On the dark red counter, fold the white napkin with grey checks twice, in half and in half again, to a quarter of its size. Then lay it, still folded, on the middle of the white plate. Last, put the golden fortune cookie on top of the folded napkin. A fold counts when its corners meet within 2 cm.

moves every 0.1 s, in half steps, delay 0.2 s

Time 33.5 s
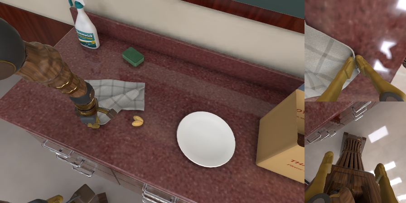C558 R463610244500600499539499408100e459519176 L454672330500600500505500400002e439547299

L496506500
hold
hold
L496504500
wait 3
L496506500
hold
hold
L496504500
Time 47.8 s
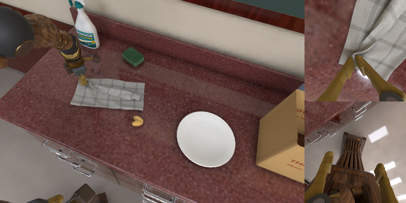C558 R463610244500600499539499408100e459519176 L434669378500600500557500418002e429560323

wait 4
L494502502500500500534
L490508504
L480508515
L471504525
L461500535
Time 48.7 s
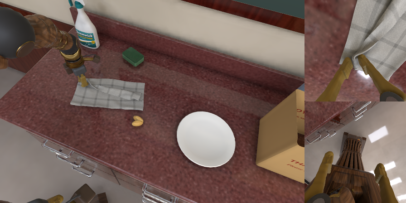C558 R463610244500600499539499408100e459519176 L433670379500600500557500418025e428561323

L455498539
L455490541
L459480537
L471452527
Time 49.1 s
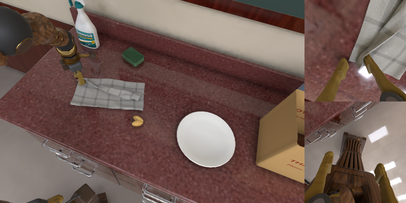C558 R463610244500600499539499408100e459519176 L426671386500600500557500418036e424564329

L482428514
L488414506
L492422500
L494448500
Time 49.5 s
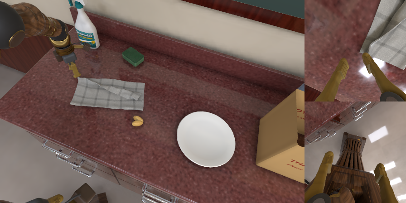C558 R463610244500600499539499408100e459519176 L423661390500600500557500418036e421559328

hold
L496492498
hold
hold
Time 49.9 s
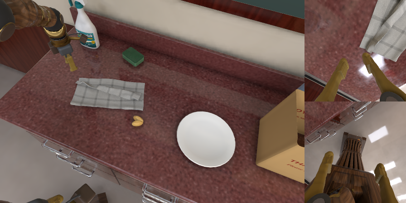C558 R463610244500600499539499408100e459519176 L422655390500600500557500418036e420555327

hold
L522498487502508500500
L547500475502516500500
L579500458500526500500
L597500447500530500500
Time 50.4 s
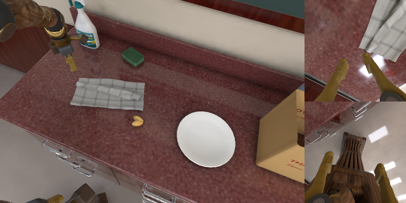C558 R463610244500600499539499408100e459519176 L426655389500600501554501416036e422555325

L608498443500534500500
L612500441500536498500
L614500441500538498500
L614500441500538498500
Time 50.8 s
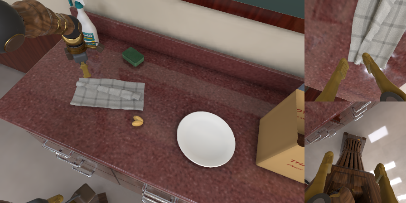C558 R463610244500600499539499408100e459519176 L441655381499600501539501408036e428554320

L616498441500538500500
L614500439500536500500
L616500439498536500500
L612504441498534498500
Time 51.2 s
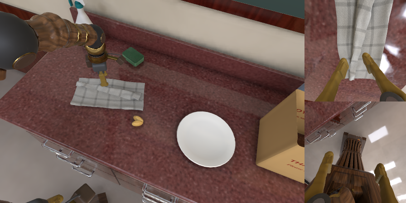C558 R463610244500600499539499408100e459519176 L462655371500600501517501401036e436555311

L609514449498528498500
L601528461500520498500
L585536474500512498500
L562538484
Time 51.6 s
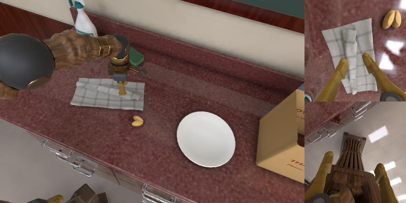C558 R463610244500600499539499408100e459519176 L484658361499600500497500400036e444564305

L534526491
hold
hold
hold
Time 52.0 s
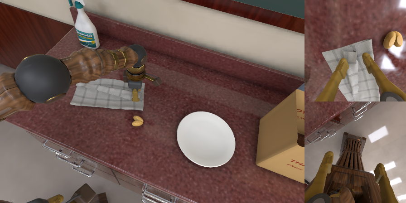C558 R463610244500600499539499408100e459519176 L493663360499600500494500400036e447573305

hold
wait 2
L492504494500508500494
L492512494500516500500
L492522492500524500500
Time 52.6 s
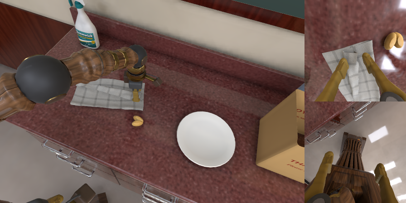C558 R463610244500600499539499408100e459519176 L493663360500600500494500400036e447573305

L492526492500528498500
L492526492500530498500
L492524492500528498500
L494520492500524498500
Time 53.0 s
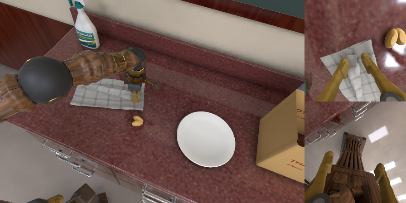C558 R463610244500600499539499408100e459519176 L493667359500600500480500402030e447575306

L494516494500518500500
hold
L492502494500504500500
hold
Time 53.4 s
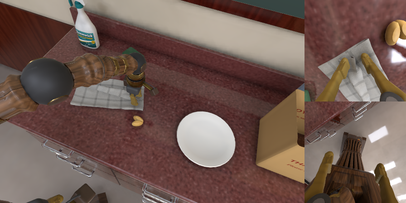C558 R463610244500600499539499408100e459519176 L493671359500600500467500406030e447577307

hold
hold
L494496496500500498490
L494496496500500498490
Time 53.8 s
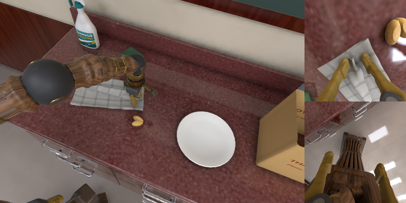C558 R463610244500600499539499408100e459519176 L493671359500600500466500406030e447577307

L494496496500500498490
L494496494500500500479
hold
hold
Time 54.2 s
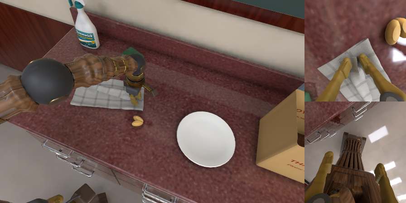C558 R463610244500600499539499408100e459519176 L493671359500600500466500406010e447577307

hold
L492500496
hold
hold
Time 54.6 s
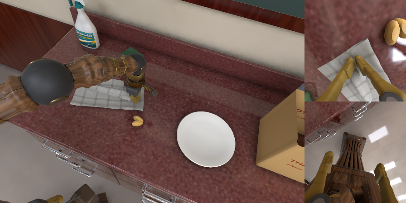C558 R463610244500600499539499408100e459519176 L493671359500600500466500406001e447577307

hold
hold
hold
hold
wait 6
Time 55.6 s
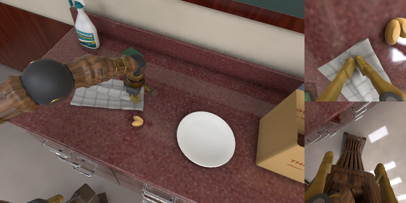C558 R463610244500600499539499408100e459519176 L493671359500600500466500406001e447577307

hold
hold
hold
hold
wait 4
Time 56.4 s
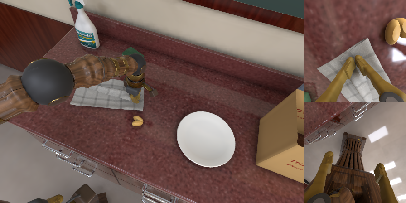C558 R463610244500600499539499408100e459519176 L493671359500600500466500406001e447577307

hold
hold
hold
hold
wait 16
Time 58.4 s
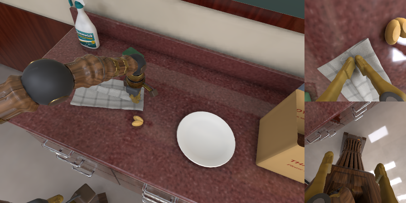C558 R463610244500600499539499408100e459519176 L493671359500600500466500406001e447577307

L498478504508494490500
L500458512513488480500
L504438518521484471500
L503432522523482469500
L505444530525480467500
L507460536525480467500
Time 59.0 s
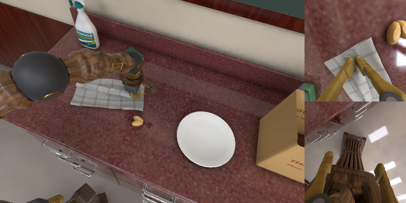C558 R463610244500600499539499408100e459519176 L494665361511599508473511404001e445565304

L507486542525480467500
L507504548525480467500
L505516548523480469500
L503518544521482471500
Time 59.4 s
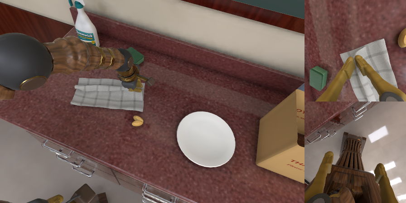C558 R463610244500600499539499408100e459519176 L496659367527593525488529405001e442559305

L499512530513486482500
L494504516508492490500
hold
hold
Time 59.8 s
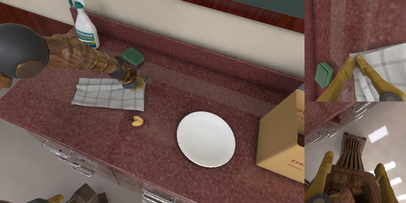C558 R463610244500600499539499408100e459519176 L498662374537585537501539408001e439560311

L490498500
hold
hold
hold
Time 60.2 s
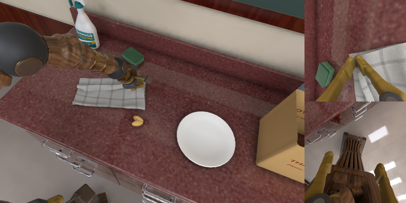C558 R463610244500600499539499408100e459519176 L498662374538584538502540409002e439560311

hold
hold
hold
L496510506
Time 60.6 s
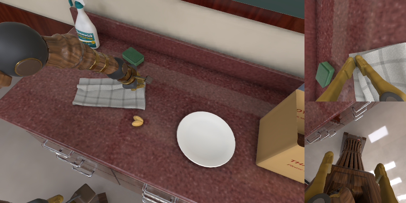C558 R463610244500600499539499408100e459519176 L498662374537585538502540409002e439560311

L500520512
L504530516500500498500
L504528516
L498518510
